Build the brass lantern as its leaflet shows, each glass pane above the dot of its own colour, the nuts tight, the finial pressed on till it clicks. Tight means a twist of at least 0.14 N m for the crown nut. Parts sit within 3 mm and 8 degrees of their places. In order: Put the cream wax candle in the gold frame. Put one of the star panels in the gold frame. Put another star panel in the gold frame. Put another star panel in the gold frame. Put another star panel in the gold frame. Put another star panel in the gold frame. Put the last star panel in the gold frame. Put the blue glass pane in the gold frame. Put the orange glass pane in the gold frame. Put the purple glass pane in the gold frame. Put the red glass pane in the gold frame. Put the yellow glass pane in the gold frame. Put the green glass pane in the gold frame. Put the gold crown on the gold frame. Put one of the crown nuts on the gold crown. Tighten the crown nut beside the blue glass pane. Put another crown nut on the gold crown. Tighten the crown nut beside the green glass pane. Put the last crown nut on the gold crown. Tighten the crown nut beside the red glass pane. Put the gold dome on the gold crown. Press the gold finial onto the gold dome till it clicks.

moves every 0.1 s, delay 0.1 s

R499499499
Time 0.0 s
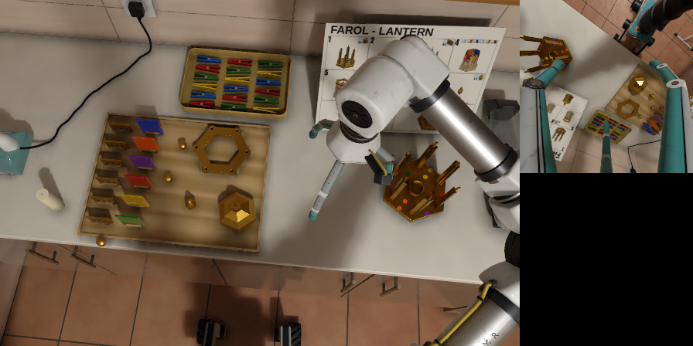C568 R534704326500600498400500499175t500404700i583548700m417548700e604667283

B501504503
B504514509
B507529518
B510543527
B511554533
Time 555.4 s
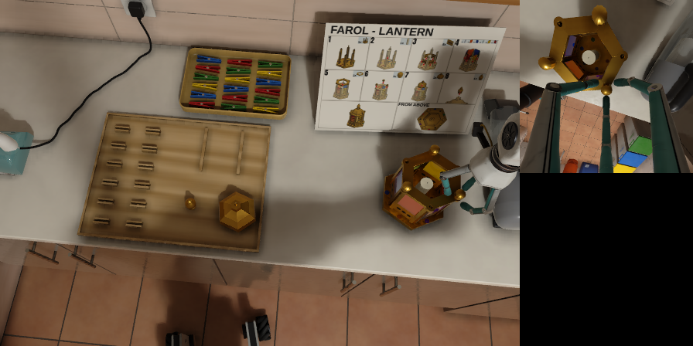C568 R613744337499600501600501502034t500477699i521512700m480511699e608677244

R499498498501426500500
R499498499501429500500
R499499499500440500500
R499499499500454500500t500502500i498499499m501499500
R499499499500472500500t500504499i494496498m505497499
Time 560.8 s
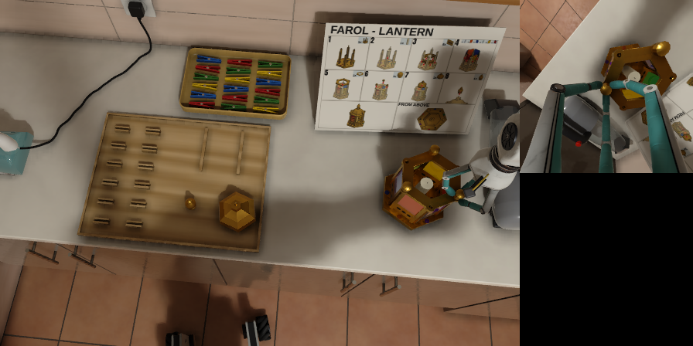C568 R607744335498600499474500597019t500484699i514507699m486508699e608676244

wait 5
Rt500504499i493496498m506495498
Rt500499500i500500501m500500501
Ri501501500m499500500
R499498498t500498500m499500500
Rt500498500i501501499m498501499
Rt500497500i502501500
Rt500496500i505503500m496503500
Rt500496501
Rm497502501
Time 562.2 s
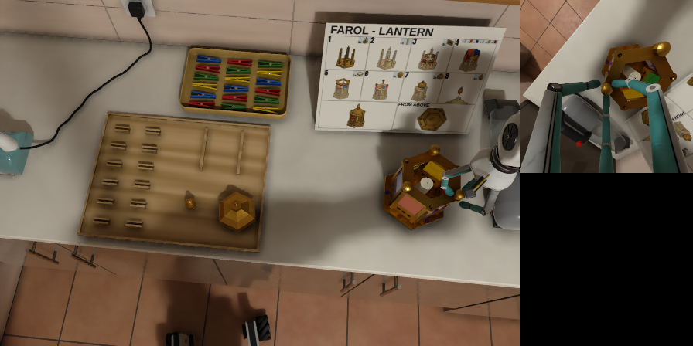C568 R607744335498600499474500597030t500479699i519511699m482510698e608675244

Rm498501501
R499498499500493500500t500499500i501501501e501505502
R499498499500481500500e500505502
R499498499500463500500e500505502
R499499499500447500500
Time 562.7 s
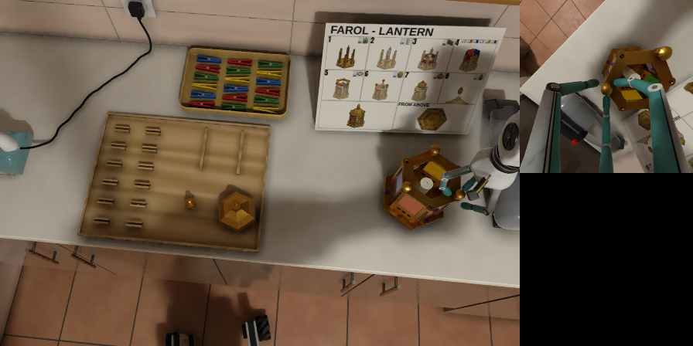C568 R607744334498600499457500590034t500477700i520512700m480511699e608676244

R498499499500435500500
R499498499501429500500
R499498499501427500500
R499498498501426500500
R499499499500426500500
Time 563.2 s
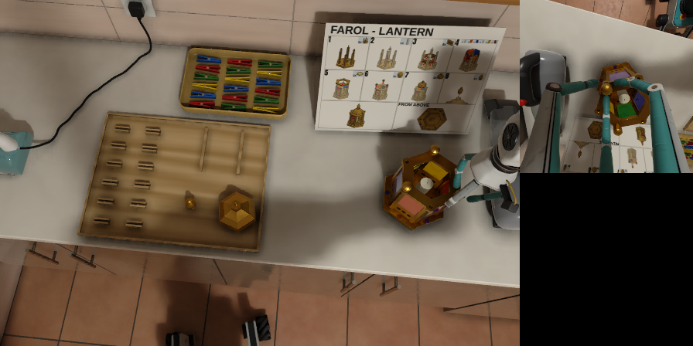C568 R607744331499600499403500524034t500477700i520512700m480511699e608676244

R499499499500426500500
R499499499500427500500
R498498499500427500500
R498498498501426500500
R498498498501426500500
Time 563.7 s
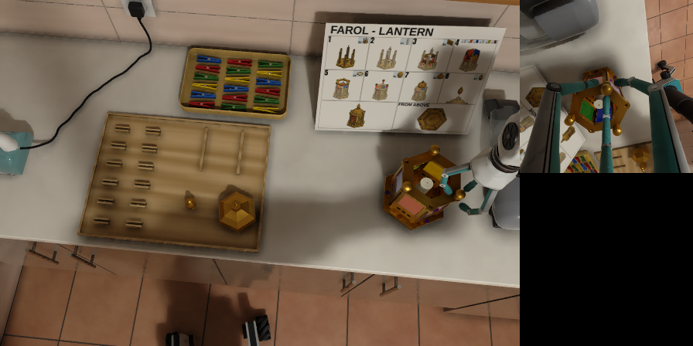C568 R611744330501600498431499427034t500477700i520512700m480511699e608676244

R499498499501426500500
R499498499500427500500
R499498499500426500500e500505503
R499499499500426500500
R499499499500426501500
